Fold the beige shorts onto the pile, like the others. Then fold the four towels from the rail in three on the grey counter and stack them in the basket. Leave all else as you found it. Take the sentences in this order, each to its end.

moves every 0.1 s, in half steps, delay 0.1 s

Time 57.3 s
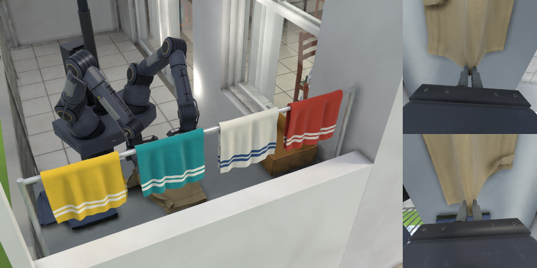C538 R434805576500600499544499410011e386689602 L488805603500600499456501590007e471703668

R498446492496500499500 L500448490497500498500
R498450492497500498500 L500450490497500498500
R500450490495500497500 L498450492495500497500
R501450488494500498500 L500450490492500497500
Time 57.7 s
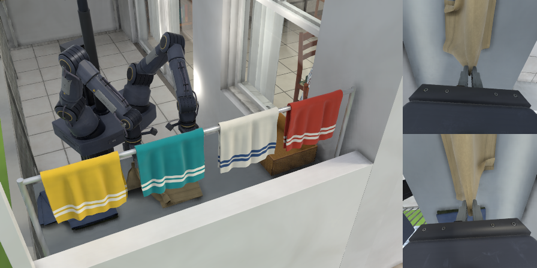C538 R434792574502600496545495411011e378685605 L488793601502600496456505590007e468698672

R501450488494500498500 L501450488494500498500
R501454488494500498500 L501454488495500497500
R499456487494500498500 L499454487495500497500
R498458489495500497500 L498456489494500498500
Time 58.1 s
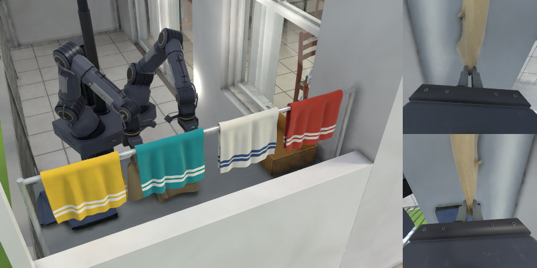C538 R435782571503600491545491411011e373682607 L488782598504600491456510589007e466696674

R498458489493500495500 L499458487492500497500
R500460490 L500462490493500495500
R500464490494500498500 L500464490495500497500
R500468490494500498500 L500466490495500497500
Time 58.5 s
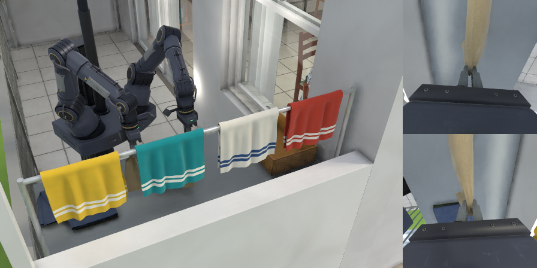C538 R435774568506599488544487411011e369681608 L488775595506599487456514589007e464694676

R498470492495500497500 L500470490494500498500
R498480496 L498480496
hold
hold
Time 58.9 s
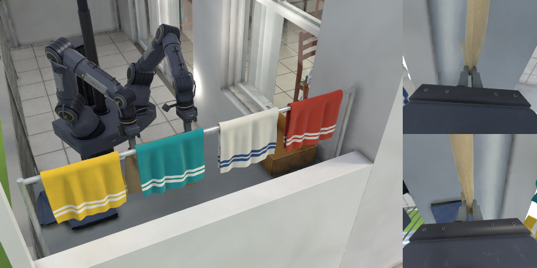C538 R435769566507599485544483412011e367680609 L488769593507598484456517588007e463693676

hold
R499498502
hold
hold
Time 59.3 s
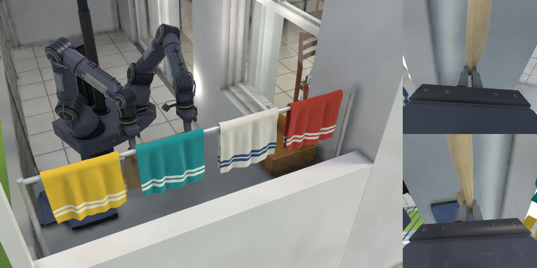C538 R435769566507599485544483412011e367680609 L488769593507598484456517588007e464693676

hold
hold
hold
hold
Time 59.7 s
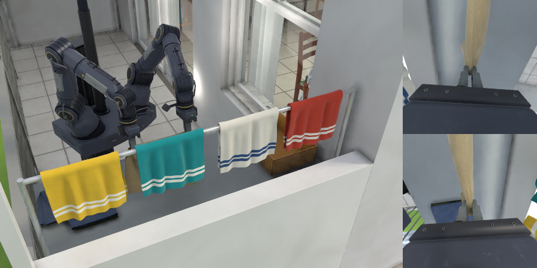C538 R435769566507599485544483412011e367680609 L488769593507598484456517588007e464693676

hold
hold
hold
hold
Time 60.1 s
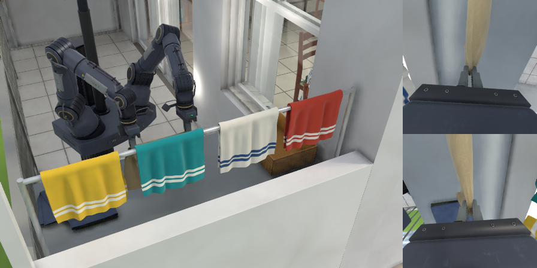C538 R435769566507599485544483412011e367680609 L488769593507598484456517588007e464693676

hold
hold
hold
hold
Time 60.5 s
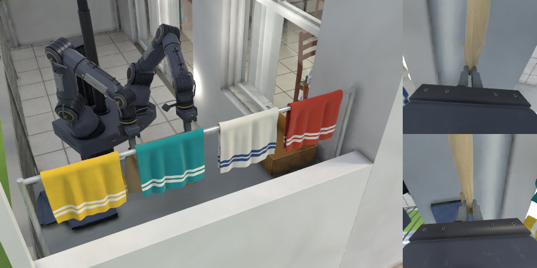C538 R435769566507599485544483412011e367680609 L488769593507598484456517588007e464693676

hold
hold
hold
hold
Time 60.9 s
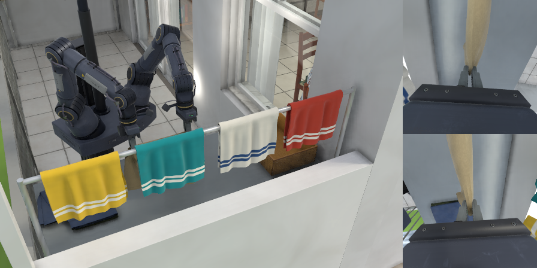C538 R435769566507599485544483412011e367680609 L488769593507598484456517588007e464693676

hold
hold
hold
hold
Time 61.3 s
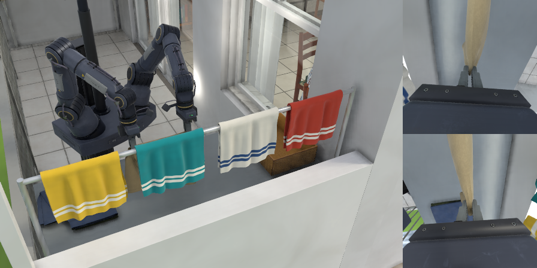C538 R435769566507599485544483412011e367680609 L488769593507598484456517588007e464693676

hold
hold
hold
hold
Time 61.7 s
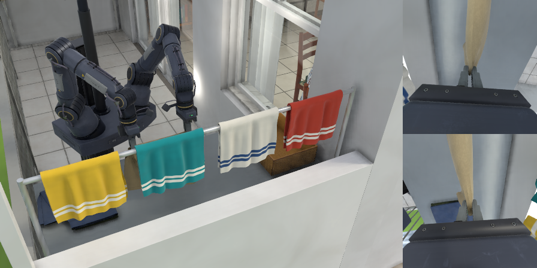C538 R435769566507599485544483412011e367680609 L488769593507598484456517588007e464693676

hold
hold
hold
hold
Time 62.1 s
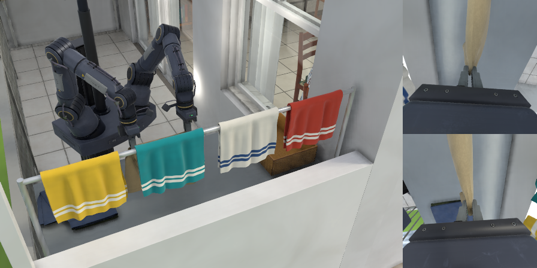C538 R435769566507599485544483412011e367680609 L488769593507598484456517588007e464693676

hold
hold
hold
hold
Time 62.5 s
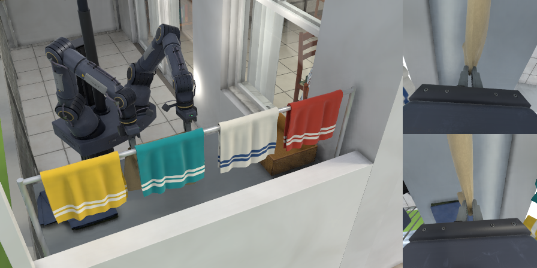C538 R435769566507599485544483412011e367680609 L488769593507598484456517588007e464693676

hold
hold
hold
hold
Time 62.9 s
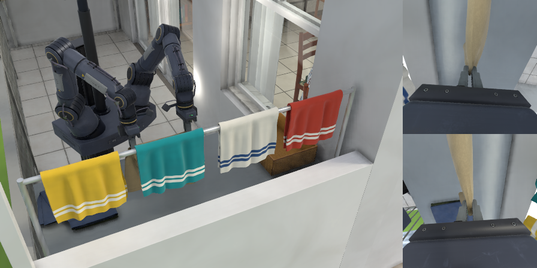C538 R435769566507599485544483412011e367680609 L488769593507598484456517588007e464693676

hold
hold
hold
hold
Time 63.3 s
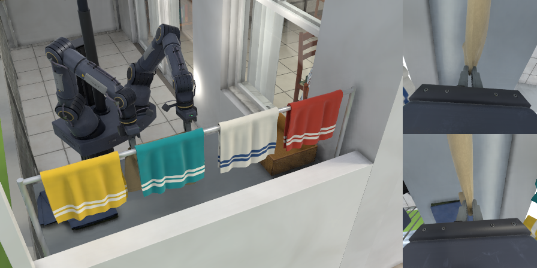C538 R435769566507599485544483412011e367680609 L488769593507598484456517588007e464693676

hold
hold
hold
hold
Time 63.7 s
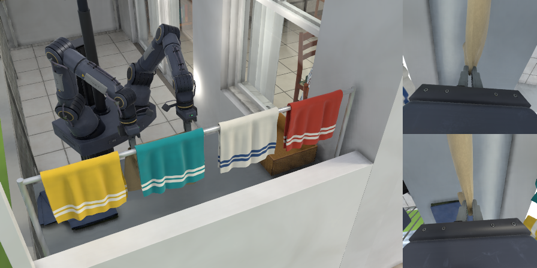C538 R435769566507599485544483412011e367680609 L488769593507598484456517588007e464693676

hold
B497497494
B492490480
B485482464
